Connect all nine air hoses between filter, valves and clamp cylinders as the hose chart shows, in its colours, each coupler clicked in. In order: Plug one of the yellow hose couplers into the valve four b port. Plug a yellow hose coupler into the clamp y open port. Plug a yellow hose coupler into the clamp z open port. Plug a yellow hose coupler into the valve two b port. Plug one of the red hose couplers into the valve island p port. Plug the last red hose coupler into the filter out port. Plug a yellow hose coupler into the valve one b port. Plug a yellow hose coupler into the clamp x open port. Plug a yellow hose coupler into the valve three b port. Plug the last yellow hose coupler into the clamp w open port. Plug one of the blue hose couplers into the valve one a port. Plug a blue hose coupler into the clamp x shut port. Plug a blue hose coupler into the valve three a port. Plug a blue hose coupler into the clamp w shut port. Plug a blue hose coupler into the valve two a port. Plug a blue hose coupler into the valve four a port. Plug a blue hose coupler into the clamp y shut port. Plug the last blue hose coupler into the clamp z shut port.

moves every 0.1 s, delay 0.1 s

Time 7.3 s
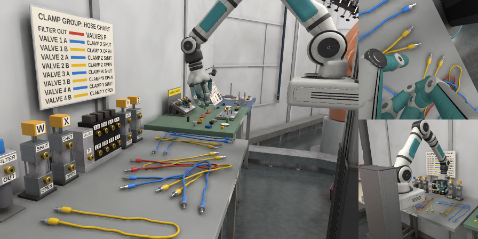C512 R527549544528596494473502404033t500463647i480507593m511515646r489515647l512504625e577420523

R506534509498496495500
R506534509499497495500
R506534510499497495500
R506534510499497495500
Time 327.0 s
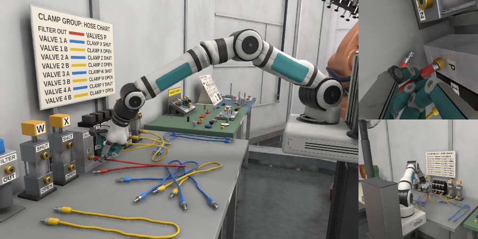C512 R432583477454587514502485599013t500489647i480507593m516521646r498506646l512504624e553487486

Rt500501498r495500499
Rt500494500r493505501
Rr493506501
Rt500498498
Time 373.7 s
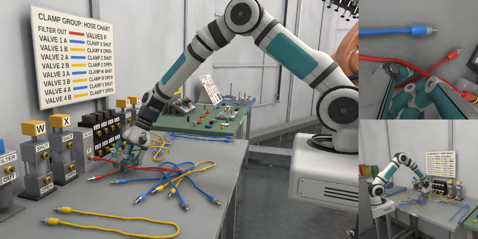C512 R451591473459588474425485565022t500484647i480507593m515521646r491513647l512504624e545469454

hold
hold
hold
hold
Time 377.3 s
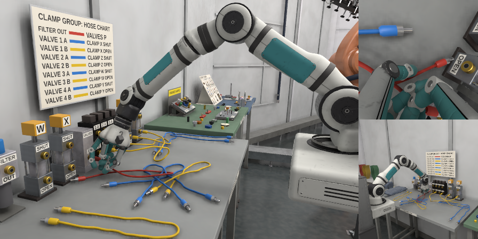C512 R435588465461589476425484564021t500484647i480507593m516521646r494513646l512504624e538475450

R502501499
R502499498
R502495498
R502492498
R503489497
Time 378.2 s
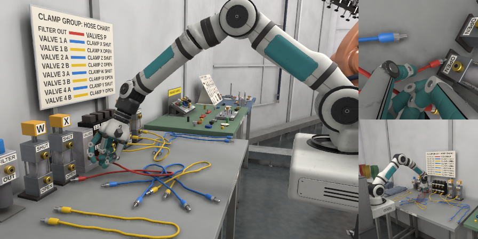C512 R435582462461589476428487568022t500484647i480507593m516521646r491513647l512504624e540471448

R501494493501511494500
R500495492501513494500
R500495492500514494500
R500495492500513494500
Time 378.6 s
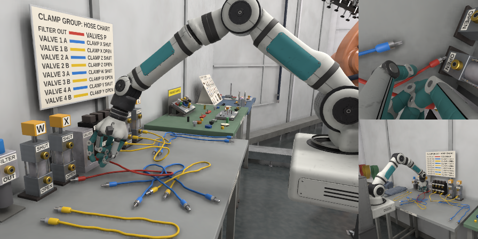C512 R435580459465592483439491579022t500484647i480507593m516521646r491513647l512504624e540469445

R500496493501513494500
R500496492501514494500
R501496492500514493500
R501495493500513493500
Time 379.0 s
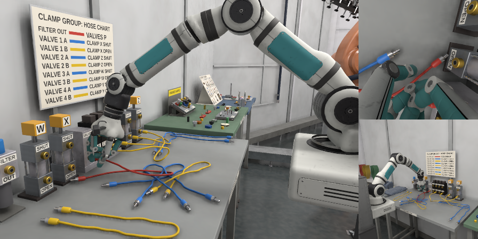C512 R435578455473596491458497591022t500484647i480507593m516521646r491513647l512504624e539470440

R500496493501513494500
R500495493501514494500
R501495492500514494500
R500495493500513494500
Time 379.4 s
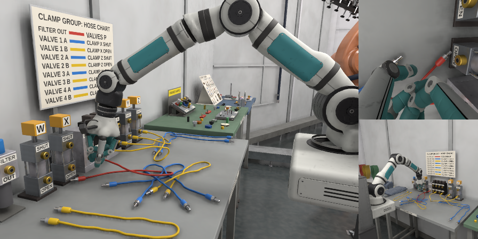C512 R434577452481598497478499598022t500484647i480507593m516521646r491513647l512504624e537471437

R500496493501513494500
R500496493501513494500
R500496493500513494500
R501496493500513494500
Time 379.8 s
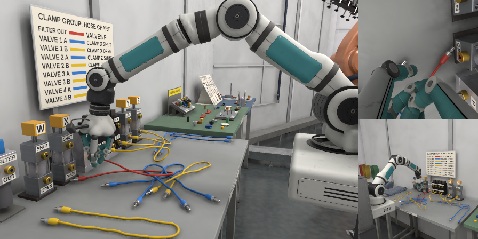C512 R434576449490599500498500600022t500484647i480507593m516521646r491513647l512504624e534474435

R501496494500512494500
R500497495500509496500
R501499497500505498500
R501498499500502499500
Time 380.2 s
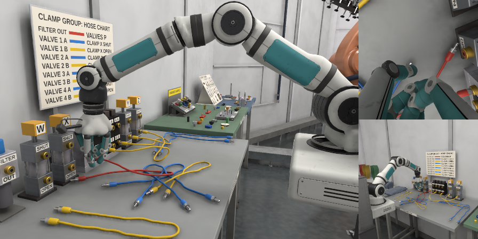C512 R434575447496600501512499599022t500484647i480507593m516521646r491513647l512504624e532477434

hold
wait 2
Rm506509500
Rm511516505
Rm511516504
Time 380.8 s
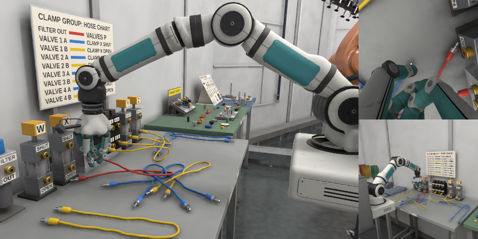C512 R434575447497600501512499599024t500484647i480507593m517523646r491513647l512504624e532478434

Rm511516503
Rm511515501
Rm511514500
Rm510513499
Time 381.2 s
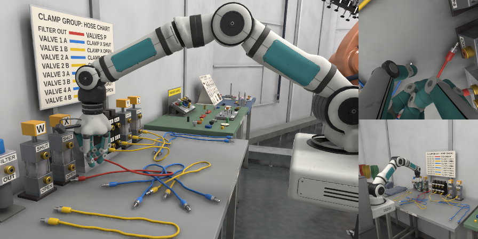C512 R434575447497600501512499599042t500484647i480507593m532545651r491513647l512504624e532478434

Rm509512497
Rm508511497
Rm506509497
Rm504506498
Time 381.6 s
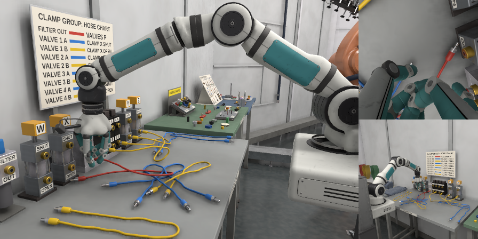C512 R434575447497600501512499599053t500484647i480507593m543559648r491513647l512504624e532478434

hold
hold
R501500501498500500500
R500501502496500500500
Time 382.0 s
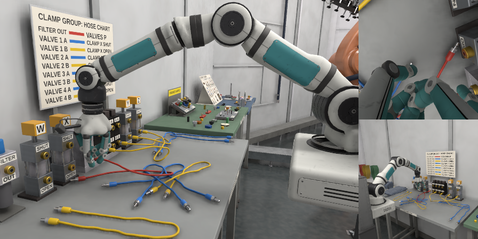C512 R434575447497600501512499599057t500484647i480507593m545563647r491513647l512504624e531478434

R500503504493500501500
R500504505490500501500
R500504505489499501500
R499504505490499502500
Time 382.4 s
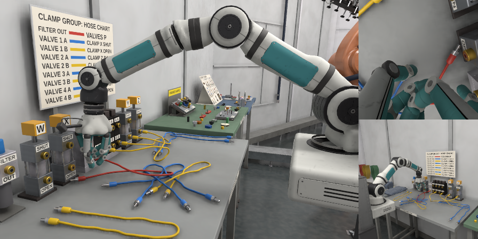C512 R433577448496599489512511599057t500484647i480507593m545563647r491513647l512504624e530480438

R500505505491500501500
R500506504492500501500
R500507502495500501500
R501509501
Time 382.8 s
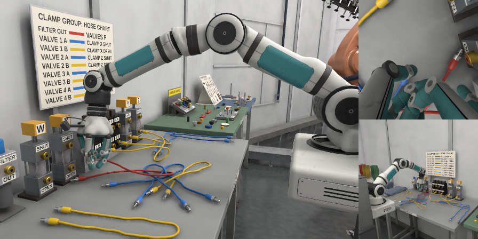C512 R432579449495597478511523597057t500484647i480507593m545563647r491513647l512504624e530483441

R501509501
R500509501
R500509502
R501510501
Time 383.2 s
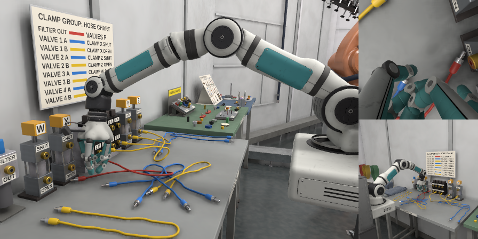C512 R432584449494597476511524596057t500484647i480507593m545563647r491513647l512504624e528486442

R501509501
R501508501
R501506501
R501505500
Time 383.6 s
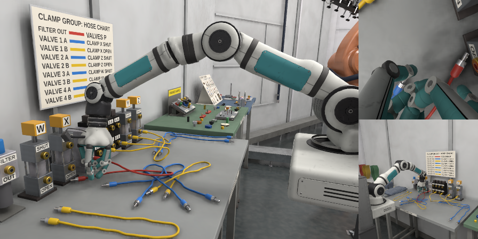C512 R432588450494597476511524596057t500484647i480507593m545563647r491513647l512504624e527488443

R501502500
hold
hold
hold
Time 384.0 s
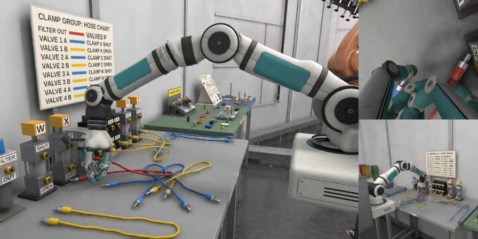C512 R432589450494597476511524596057t500484647i480507593m545563647r491513647l512504624e527488443

hold
hold
R502498501
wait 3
R501499498
R502499496500499500500
